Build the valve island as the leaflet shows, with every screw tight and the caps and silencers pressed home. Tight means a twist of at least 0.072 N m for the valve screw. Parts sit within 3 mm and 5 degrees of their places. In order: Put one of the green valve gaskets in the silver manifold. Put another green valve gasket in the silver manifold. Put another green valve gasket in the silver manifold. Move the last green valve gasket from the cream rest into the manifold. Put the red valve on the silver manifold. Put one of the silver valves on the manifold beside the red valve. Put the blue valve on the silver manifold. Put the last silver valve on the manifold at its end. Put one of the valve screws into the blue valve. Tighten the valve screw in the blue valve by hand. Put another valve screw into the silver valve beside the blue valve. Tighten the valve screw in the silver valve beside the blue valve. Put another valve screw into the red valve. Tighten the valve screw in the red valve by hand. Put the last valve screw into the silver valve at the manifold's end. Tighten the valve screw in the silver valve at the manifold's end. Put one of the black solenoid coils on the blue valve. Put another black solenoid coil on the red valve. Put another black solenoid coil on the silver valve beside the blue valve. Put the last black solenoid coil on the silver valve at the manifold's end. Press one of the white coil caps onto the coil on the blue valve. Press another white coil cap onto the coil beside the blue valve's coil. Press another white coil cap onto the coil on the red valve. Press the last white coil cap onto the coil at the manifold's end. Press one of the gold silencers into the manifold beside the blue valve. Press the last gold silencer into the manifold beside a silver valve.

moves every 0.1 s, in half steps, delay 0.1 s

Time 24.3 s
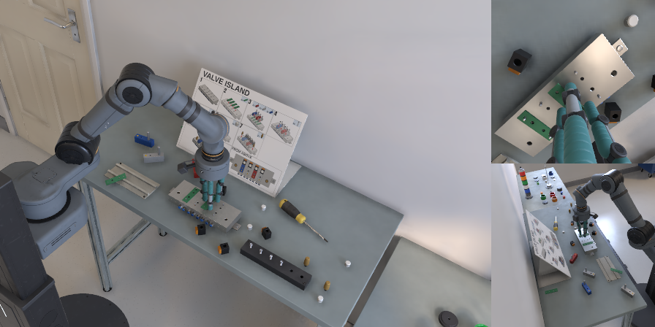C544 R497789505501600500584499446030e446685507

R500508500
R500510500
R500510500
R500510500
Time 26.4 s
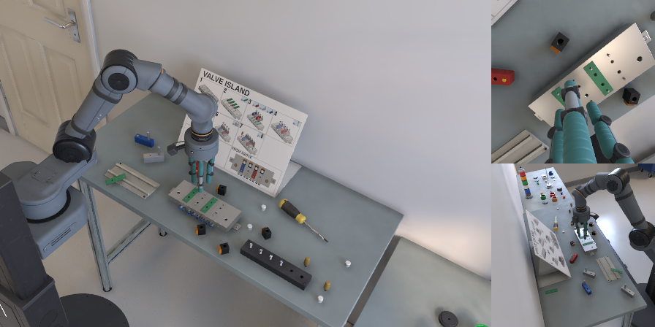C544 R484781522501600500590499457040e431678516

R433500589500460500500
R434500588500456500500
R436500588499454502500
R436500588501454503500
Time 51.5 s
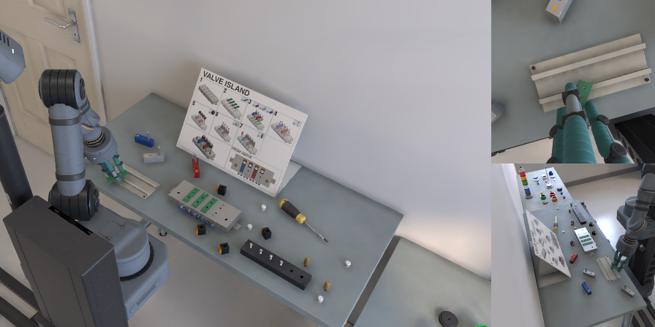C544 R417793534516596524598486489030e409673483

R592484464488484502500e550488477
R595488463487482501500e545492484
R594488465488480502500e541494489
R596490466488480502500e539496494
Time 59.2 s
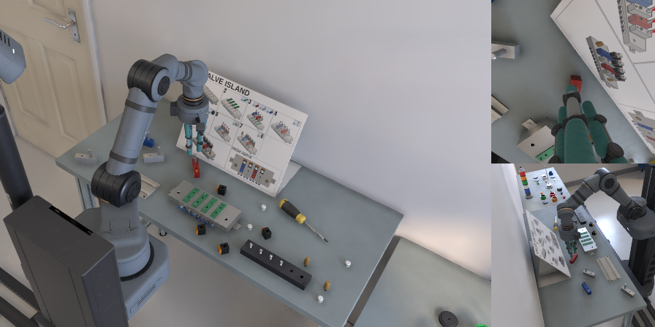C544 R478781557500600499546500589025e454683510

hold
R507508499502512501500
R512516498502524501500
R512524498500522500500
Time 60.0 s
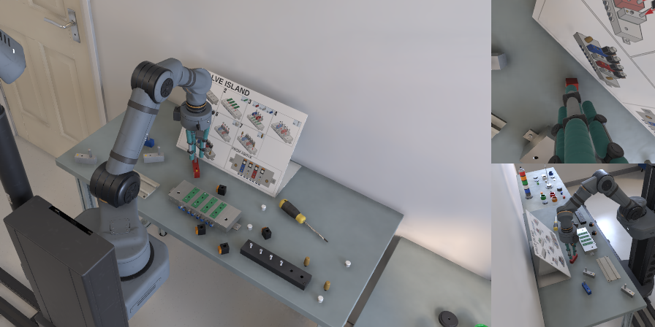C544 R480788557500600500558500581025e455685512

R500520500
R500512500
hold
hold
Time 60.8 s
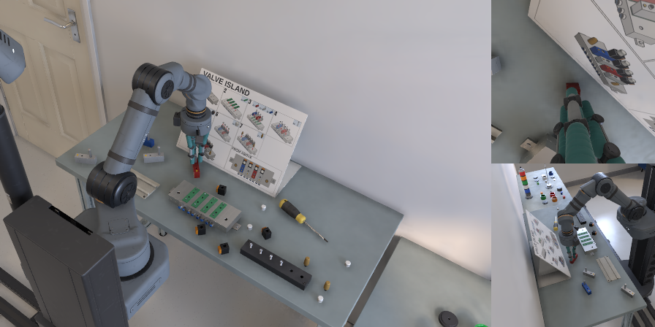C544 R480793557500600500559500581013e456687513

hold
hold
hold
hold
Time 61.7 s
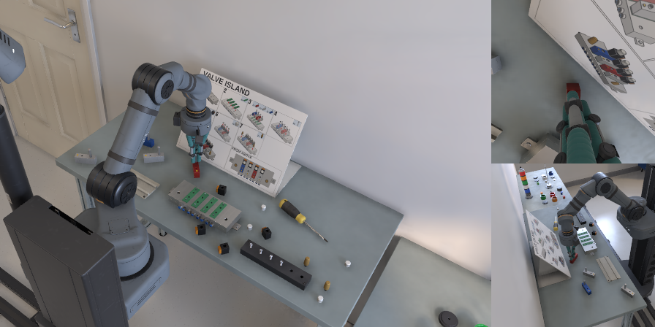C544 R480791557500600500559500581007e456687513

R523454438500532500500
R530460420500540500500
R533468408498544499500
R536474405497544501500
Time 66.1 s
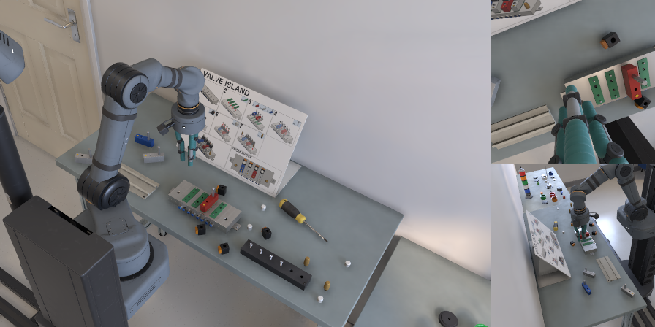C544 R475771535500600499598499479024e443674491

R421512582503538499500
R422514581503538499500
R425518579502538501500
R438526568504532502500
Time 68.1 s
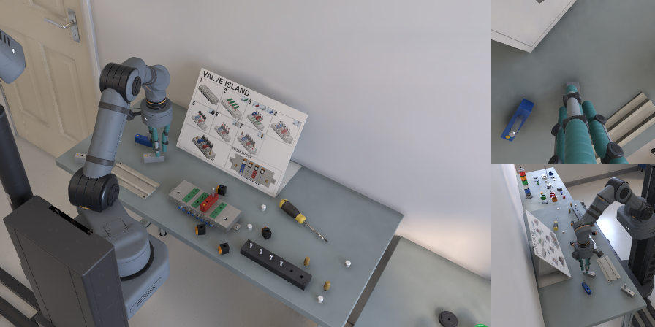C544 R448792563500600500581501442024e434688514

hold
hold
R500500500500500500476
hold
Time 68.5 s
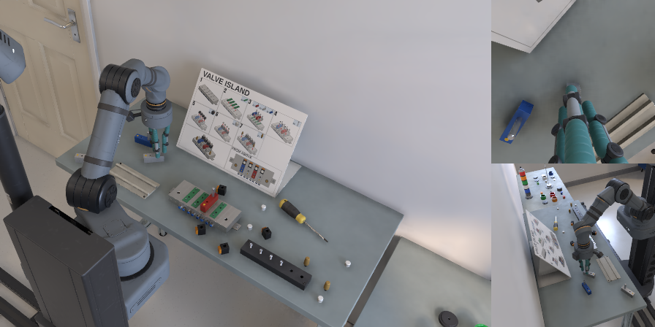C544 R448792563500600501581501442024e434690514

hold
hold
hold
hold
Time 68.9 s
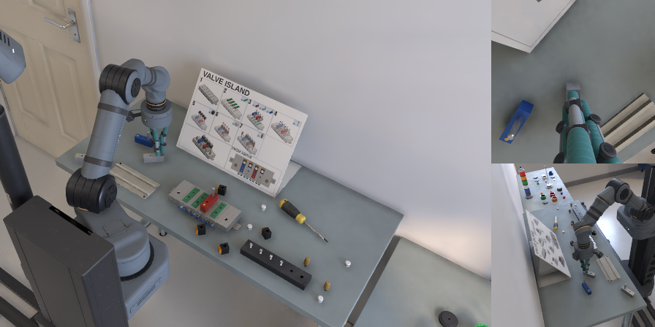C544 R448792563500600501581501442008e434690514

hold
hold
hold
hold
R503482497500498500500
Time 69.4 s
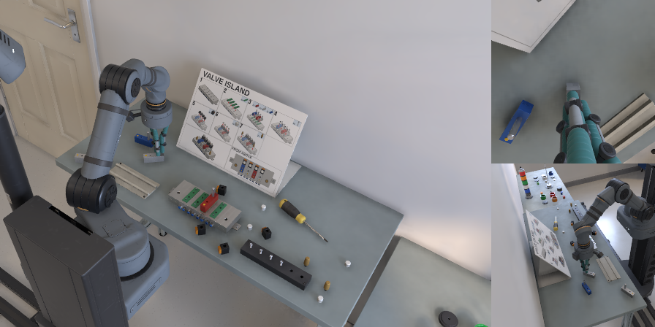C544 R448792563500600501581501442007e434690514

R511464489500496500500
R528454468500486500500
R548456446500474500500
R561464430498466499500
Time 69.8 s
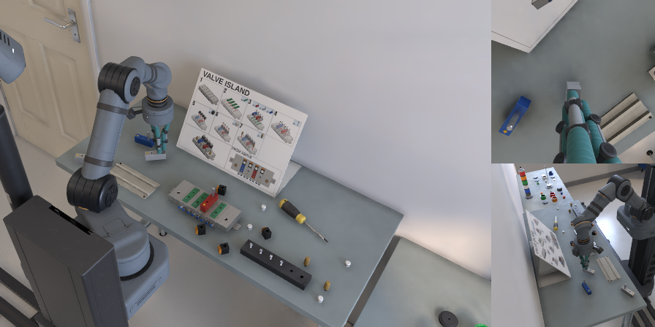C544 R451786560500600501584501446009e435685510

R568474422497462501500
R569478420497462501500
R571480421498462499500
R571480421498460499500
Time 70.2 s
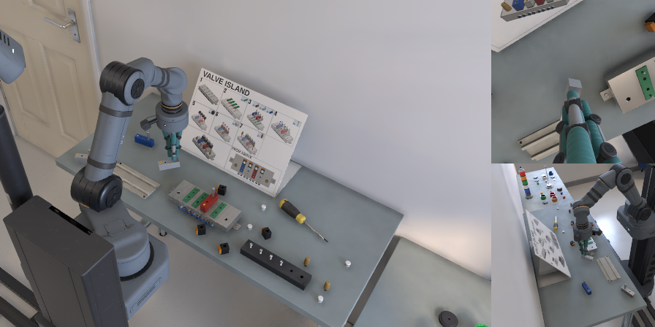C544 R467779542500600502597500474009e441676495

R572482419498460499500
R572482419497462501500
R570486423497464501500
R562500432498468499500
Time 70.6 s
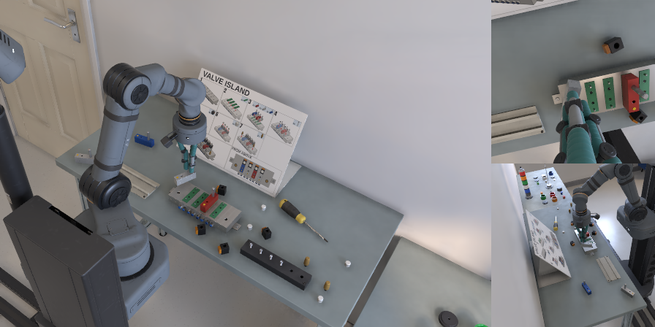C544 R482775525500600502600500503008e447672487

R548516446498476499500
R525524469496488498500
R509524489498496499500e508512507
R503514499e500510504
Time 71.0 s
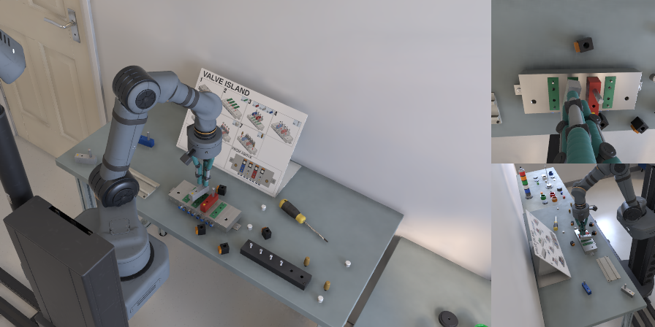C544 R490778515500600501598500518008e451672485

R498504499e500500500
Re498498499
hold
hold
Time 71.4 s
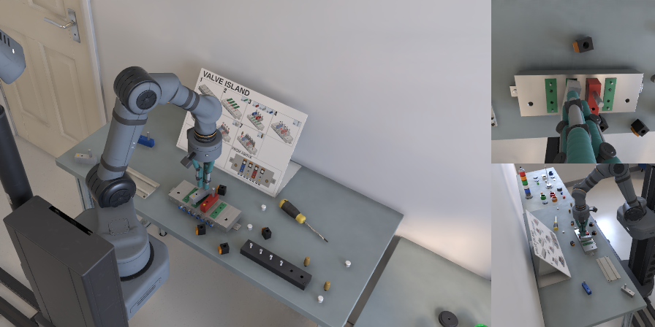C544 R490780515500600501598500518008e451673486

hold
hold
R501498498500488500500
R501498498500474500500
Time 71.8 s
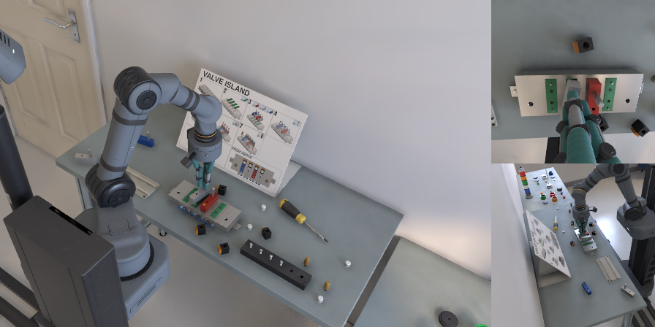C544 R490780515500600501598500519008e451673486

R500500500500472500500
R500500500500478500500
R500500500500488500500
hold
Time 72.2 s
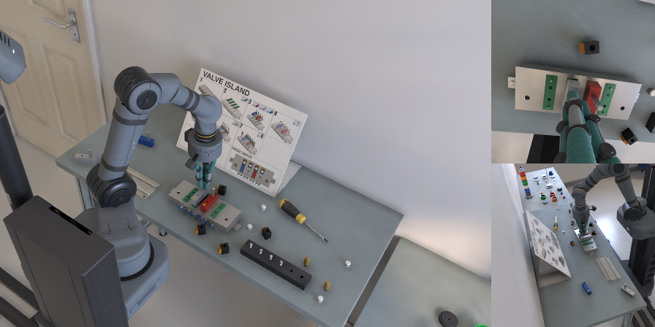C544 R490780515500600501594500535008e451673486

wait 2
R500500500
R501504498
R501506498
R500508500
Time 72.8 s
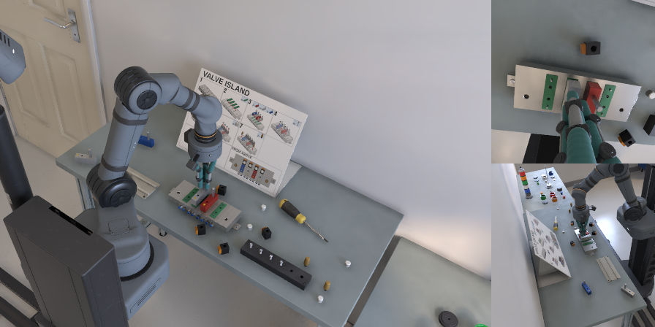C544 R490781515500600501593500537008e452673486

R500508500
R500508500
hold
R500500500
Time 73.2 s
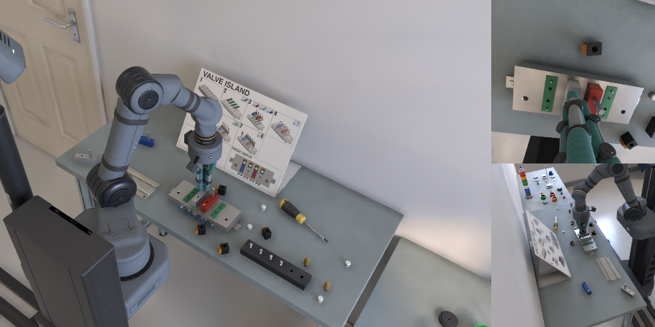C544 R490782515500600501593500537008e452673486

hold
hold
R501498498
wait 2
R501500498500500500512
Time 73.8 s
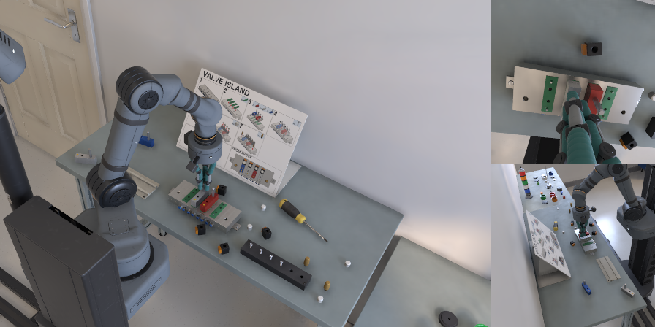C544 R490782515500600501593500537008e452673486

hold
R500500500498498499500
hold
hold
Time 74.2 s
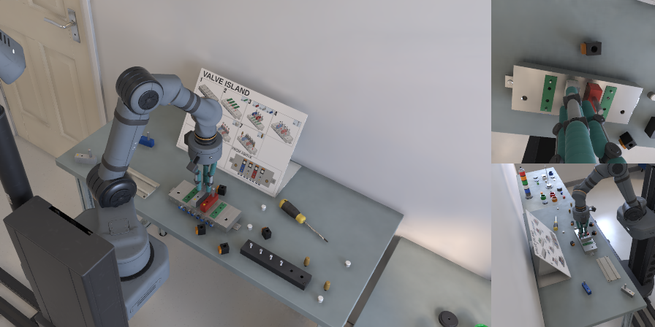C544 R491782515500600500593499538020e452673486

hold
R498480499
R497460503500502500500
R486444518500510500500
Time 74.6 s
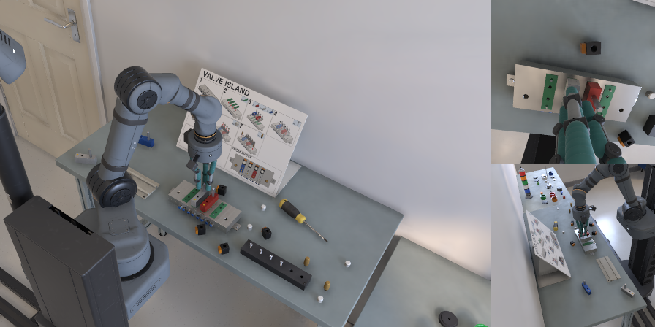C544 R490778515501600500593499537020e450672485

R472442536500520500504
R452462560499536502500
R436488578499552502500
R428506587500560500500
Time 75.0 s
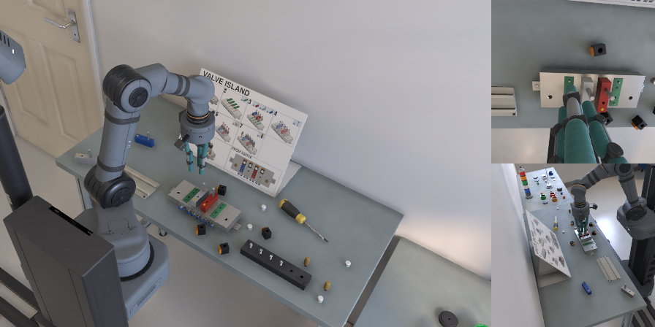C544 R483769524500600500598500518024e445672485

R428510587500560500500
R431508586502560501500
R432508587502562501500
R431510586503560499500
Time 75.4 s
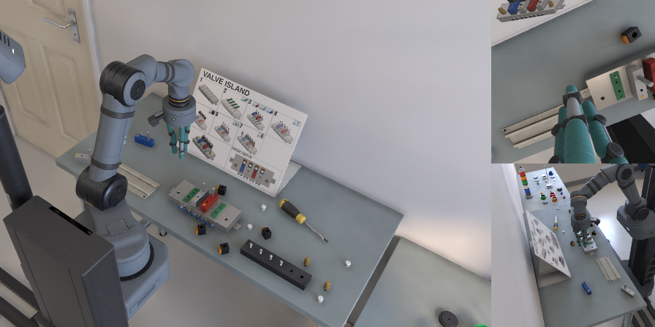C544 R467771543500600499596500472024e441675495

R428510587503560499500
R431510586503560499500
R432510587502560501500
R432510589504562502500
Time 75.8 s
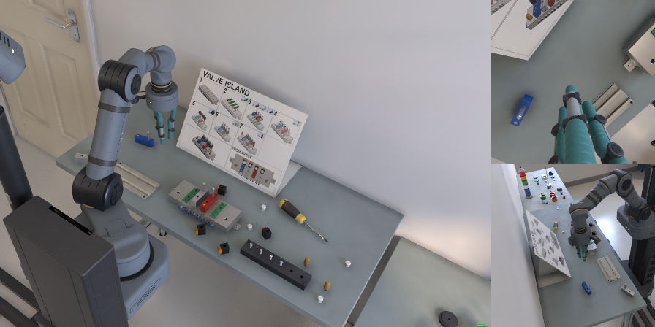C544 R450773564501600499570499429024e435684510

R433514585504560500500e470552557
R440522573503548499500
R451530558502536501500
R474532537504520502500
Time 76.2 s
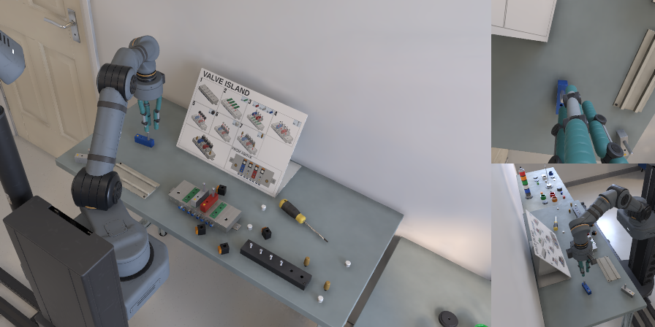C544 R437777580501600499539499408024e430695523

R491526518504508502500
R498514506
hold
hold
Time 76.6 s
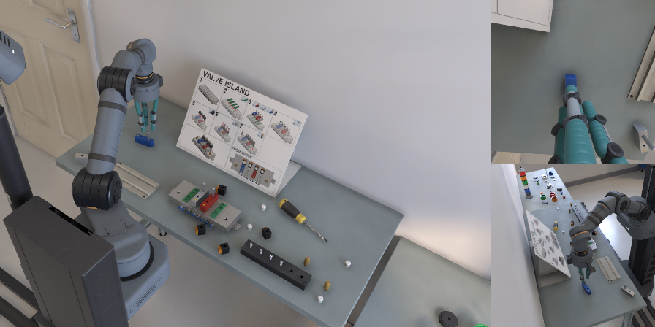C544 R436781582500600500536500407024e429698525

hold
hold
R500510500
R500522500
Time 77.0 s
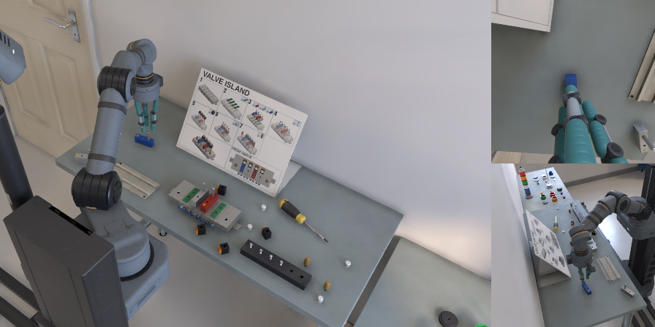C544 R436782582500600500536500407024e429698524

R500528500
R500528500
R500530500
R500530500
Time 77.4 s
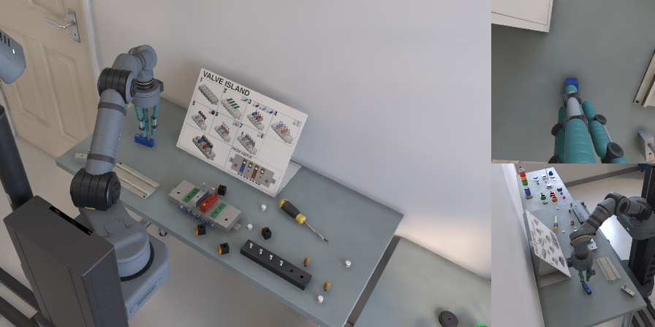C544 R436787582500600500536500407024e429699525

R502524501
R500518500
hold
hold
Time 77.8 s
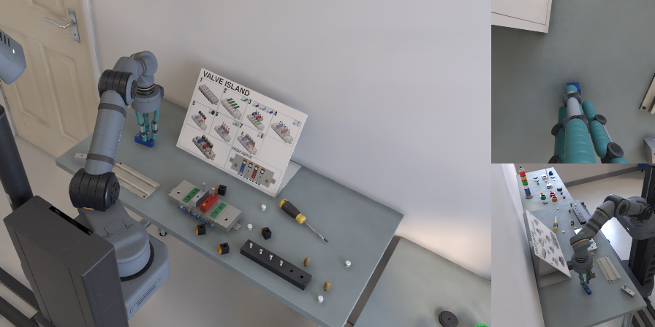C544 R436792582500600500536500407024e429702526

hold
R500500500500500500476
hold
hold
hold
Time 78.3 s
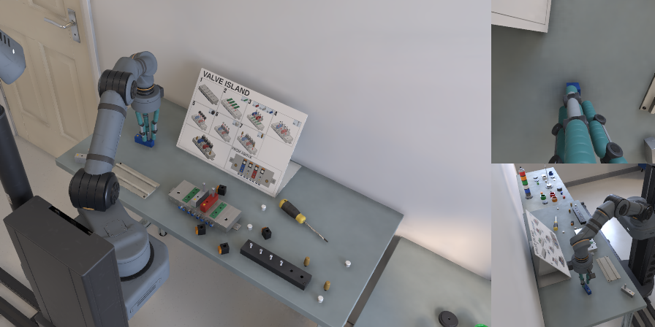C544 R436792582500600500536500407016e429702526

hold
hold
hold
hold
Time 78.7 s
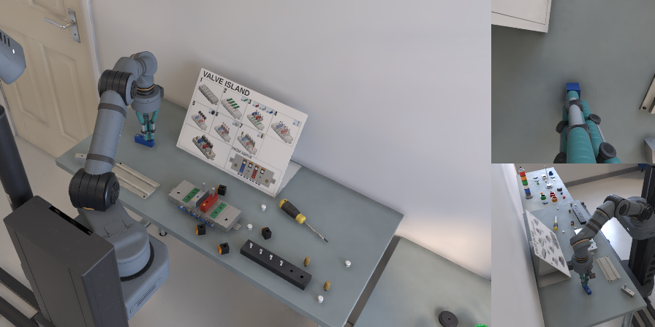C544 R436792582500600500536500407008e429702526

hold
hold
R503482497
R509464489500494500500
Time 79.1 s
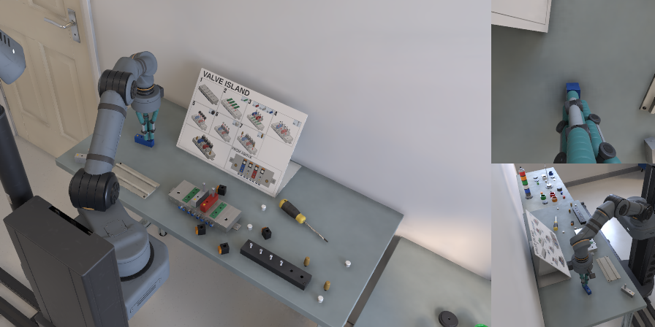C544 R436792582500600500536500407007e429701526

R526456463500478500500
R546456439500464500500
R558464422499452502500
R562476415497444501500
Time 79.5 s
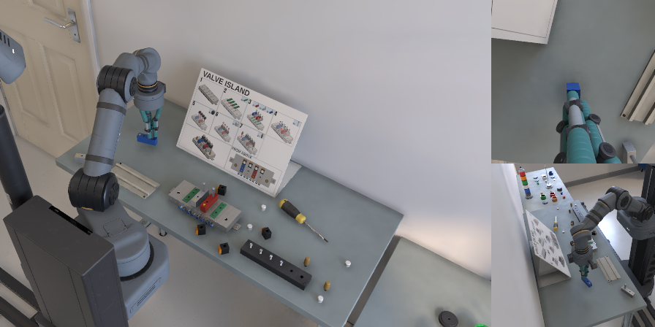C544 R443783573500600502553501416007e432690515

R565484414498442499500e521460442
R566484412498442499500
R565482410496442498500
R566482412496442498500
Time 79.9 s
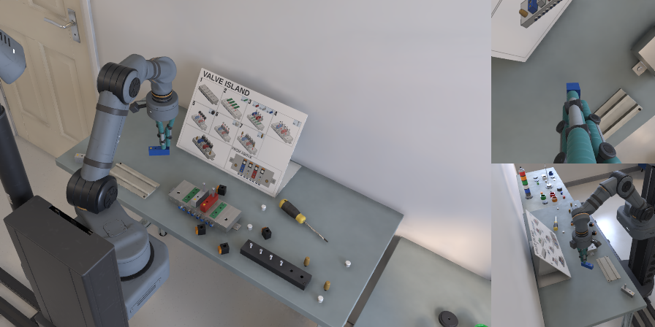C544 R457779554500600502584501446007e437681502

R568484413497442501500
R566484412497442501500
R566484412498442499500
R564490416496444498500
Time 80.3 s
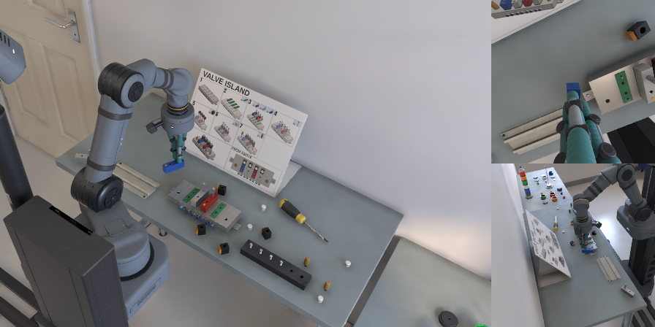C544 R471775535500600502599500487007e441674490

R555504427496456500500
R545516443497468501500
R527524466498482499500
R510524485
